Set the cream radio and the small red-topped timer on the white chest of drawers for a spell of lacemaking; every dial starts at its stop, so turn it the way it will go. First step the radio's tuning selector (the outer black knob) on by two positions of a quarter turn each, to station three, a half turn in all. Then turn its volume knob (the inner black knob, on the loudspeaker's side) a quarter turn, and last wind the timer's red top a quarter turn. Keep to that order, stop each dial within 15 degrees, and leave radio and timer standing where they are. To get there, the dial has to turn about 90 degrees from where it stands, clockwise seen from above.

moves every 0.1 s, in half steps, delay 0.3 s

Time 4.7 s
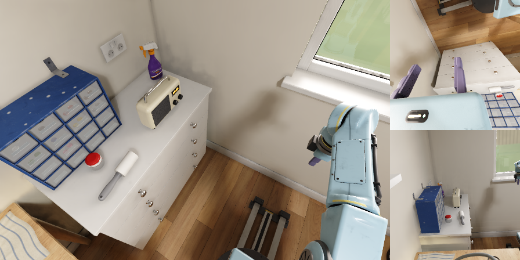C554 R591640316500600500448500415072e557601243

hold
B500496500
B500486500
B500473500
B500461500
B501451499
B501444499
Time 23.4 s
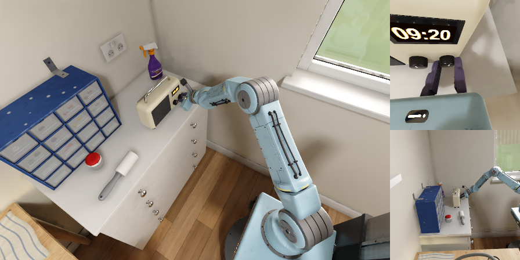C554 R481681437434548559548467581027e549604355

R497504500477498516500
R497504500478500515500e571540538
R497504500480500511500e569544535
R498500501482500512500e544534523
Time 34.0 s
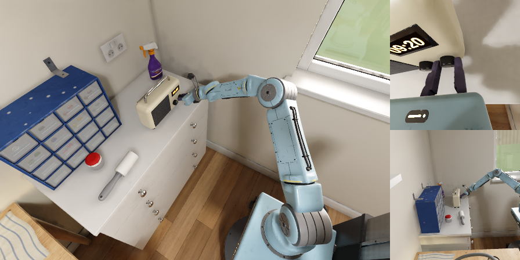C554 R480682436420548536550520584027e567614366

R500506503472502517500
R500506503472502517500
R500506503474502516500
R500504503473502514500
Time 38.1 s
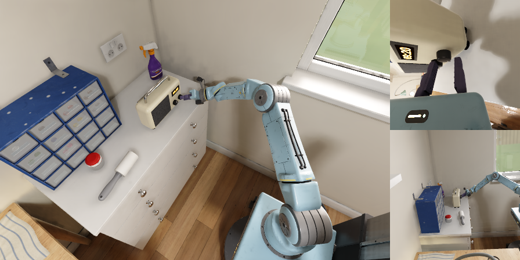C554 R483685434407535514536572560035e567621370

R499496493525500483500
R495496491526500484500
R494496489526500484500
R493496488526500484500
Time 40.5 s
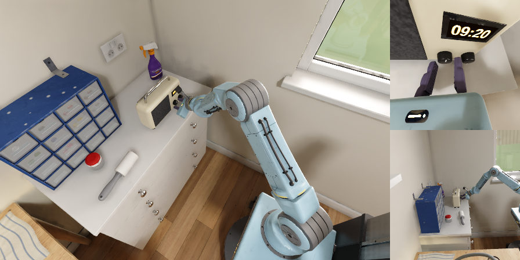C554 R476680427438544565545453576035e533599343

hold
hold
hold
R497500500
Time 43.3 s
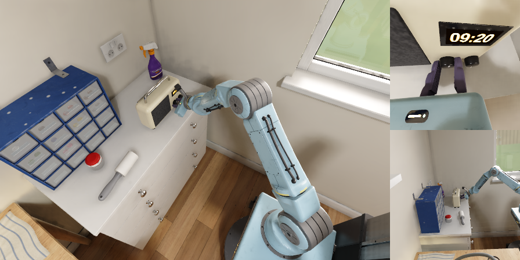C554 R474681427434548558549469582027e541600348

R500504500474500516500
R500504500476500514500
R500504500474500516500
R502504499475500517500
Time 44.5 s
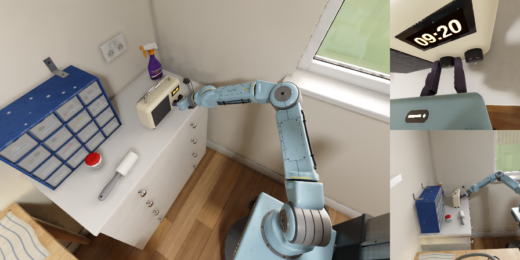C554 R474682426419549532549527583027e584632374

R497502500475500517500
R497502500475502517500
R497502500474502516500
R497502500474500516500
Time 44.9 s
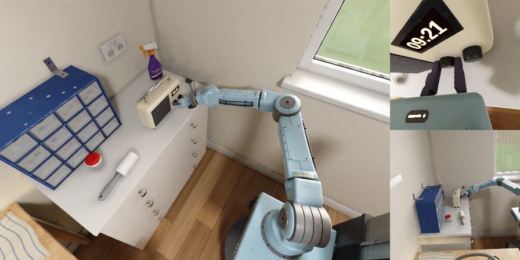C554 R474683426414544524545546576027e590649377

R497502500474500516500
R496502498474502516500e497558500
R497502500474502516500
R497502500475502517500
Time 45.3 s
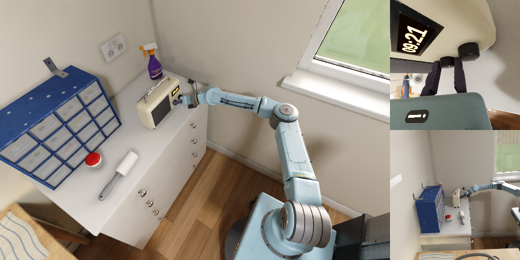C554 R474683426409538516538565566027e591661377

R497502500478502515500
R497500500482502509500
R497500500483500508500
R497500500488500507500
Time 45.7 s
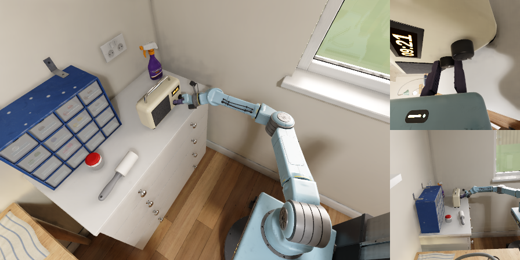C554 R473684425405530510530580552027e591672377

R497500500492502506500
R497500500495502504500
hold
hold
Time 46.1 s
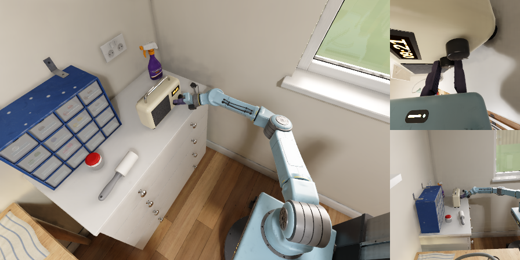C554 R473684425404525507526586544027e590676376

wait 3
R498500501499500498514
R498500501499500498508
hold
hold
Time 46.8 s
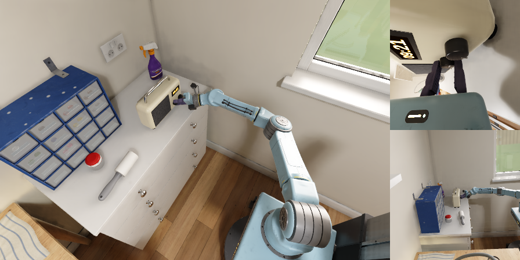C554 R473684425403525507525586543027e590676376

hold
R502502499
R506504498
R511504494
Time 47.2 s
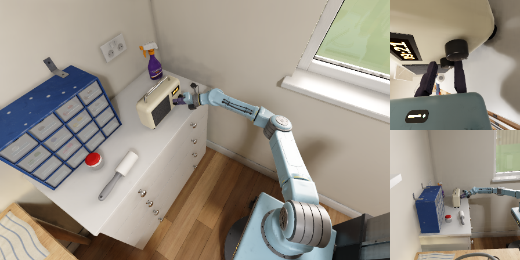C554 R473684425404525507526586543035e590676376

R515500490500500500504
R522500485
R528502483503500500506
R523502484509494498500
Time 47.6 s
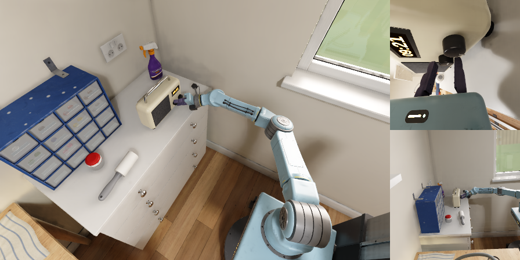C554 R475684424403525507526586543035e593676376

R516500485515490496505
R510496484521486494500
R509492483524486491505
R508490481525484493500
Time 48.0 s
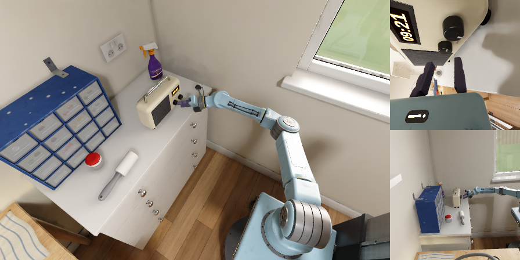C554 R480685421404526505525583549046e599676375

R507488479527482492505
R505488481528482490500
R502484480531482491505
R499482480531480491500
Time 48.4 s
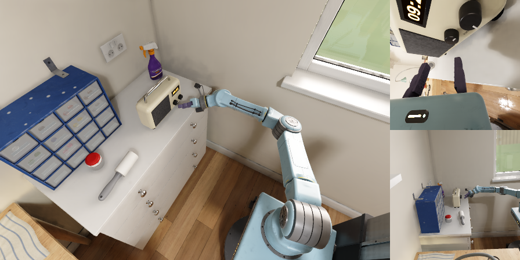C554 R482683416405531499523570567057e600675375

R497480480531480491505
R495480478531480491500
R494480477531480488505
R494478477530480489500
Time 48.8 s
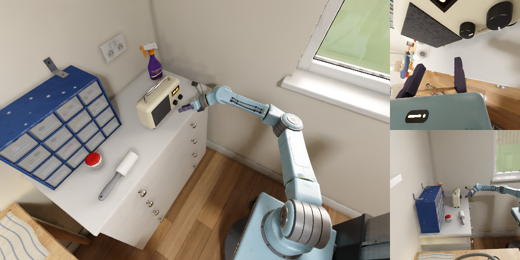C554 R482679412408539494516551585067e599671376

R494478479529482492500
R494478479529482492500
R491478479528482490500
R491478482525484490500
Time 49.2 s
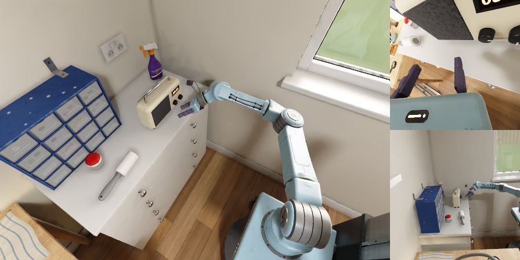C554 R481674407412547491505529596072e598664376

R491478482522486493500
R491478482521486494500
R490480485519488495500
R495488491
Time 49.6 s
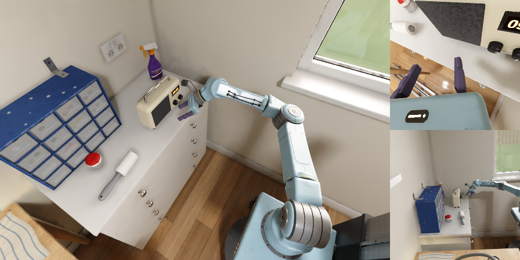C554 R479669403417555490494509599072e595658377

hold
hold
hold
B500501500
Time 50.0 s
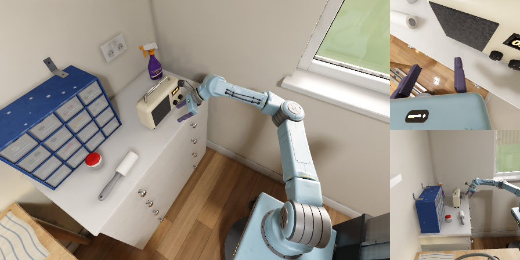C554 R478667401419557491489500599072e594654377

B500509500
B500523500
R498498497 B499539499
B499549499
B500554499
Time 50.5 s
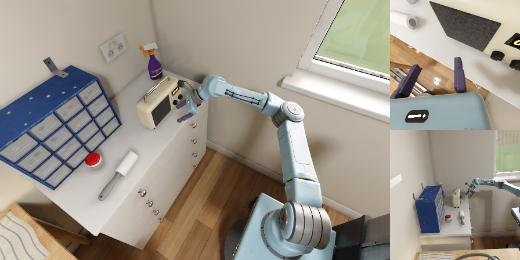C554 R476667397418557491489501599072e592654373

B500553499
B499548499
B499537500
B500523500
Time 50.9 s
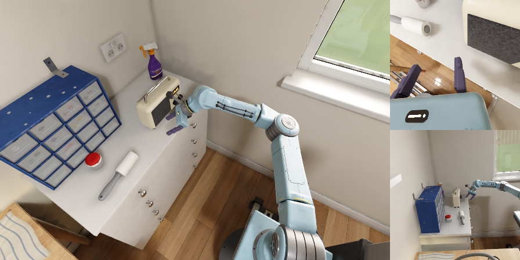C554 R464667378418557491489501599072e581654354

hold
hold
hold
hold
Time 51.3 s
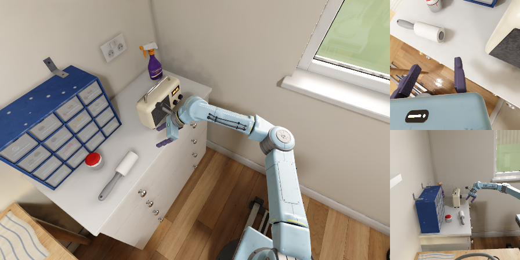C554 R458667368418557491490501599072e575654344

hold
R497500500
R482500494
R463500489
R448502483
